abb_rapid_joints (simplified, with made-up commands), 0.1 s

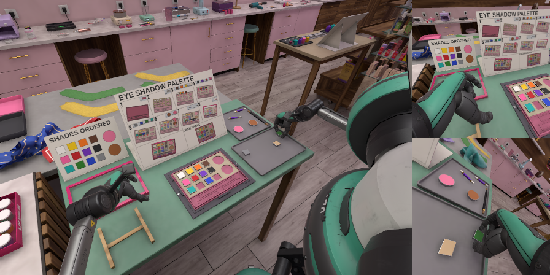R joints -39 35 42 106 39 -54 17, 278 -593 19, 0 0 -100, 82 -58 0, 20, tips 15 22 125, 15 71 125, 6 43 74, -10 40 66, -22 39 59. L joints 65 40 -81 84 -90 34 -156, 539 31 107, -20 -53 -82, -94 35 0, 45, tips 15 -6 124, 15 -87 126, 6 -44 74, -10 -40 66, -22 -39 59. Torso joints 381. Base. Camera 171 262 658, 39 -65 -66, -85 -53 3
T_ROB_R: MoveAbsJ [-38.5,34.8,41.5,105.8,38.8,-53.9,17.2], v10, fine, tool0;
T_ROB_R: g_MoveTo 20.1;
T_ROB_R: Set_thumb [14.9,22.1,124.6];
T_ROB_R: Set_index [14.9,71.0,125.5];
T_ROB_R: Set_middle [6.3,43.5,74.0];
T_ROB_R: Set_ring [-9.8,40.1,66.1];
T_ROB_R: Set_little [-21.6,38.6,59.1];
T_ROB_L: MoveAbsJ [65.0,40.2,-80.9,84.3,-89.9,33.5,-156.0], v10, fine, tool0;
T_ROB_L: g_MoveTo 44.6;
T_ROB_L: Set_thumb [15.0,-5.9,124.3];
T_ROB_L: Set_index [15.1,-87.4,125.6];
T_ROB_L: Set_middle [6.2,-43.6,74.2];
T_ROB_L: Set_ring [-9.8,-40.1,65.9];
T_ROB_L: Set_little [-21.6,-39.1,59.4];
Set_torso [381.2];
Set_base [0.0,0.0,0.0];

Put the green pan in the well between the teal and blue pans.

T_ROB_R: MoveAbsJ [-38.5,34.9,41.5,105.7,38.8,-53.9,17.2], v20, fine, tool0;
T_ROB_R: g_MoveTo 16.6;
T_ROB_R: Set_thumb [14.9,26.1,124.6];
T_ROB_R: Set_index [14.9,68.1,125.5];
T_ROB_R: Set_middle [6.2,43.5,74.1];
T_ROB_R: Set_ring [-9.9,40.6,65.6];
T_ROB_R: Set_little [-21.4,38.6,59.2];
T_ROB_L: MoveAbsJ [65.0,40.1,-80.9,84.2,-89.9,33.6,-156.0], v10, fine, tool0;
T_ROB_L: Set_thumb [14.9,-5.9,124.3];
T_ROB_L: Set_index [15.1,-87.8,125.8];
T_ROB_L: Set_middle [6.2,-43.5,74.4];
T_ROB_L: Set_ring [-9.8,-40.1,66.0];
T_ROB_L: Set_little [-21.4,-38.8,58.9];
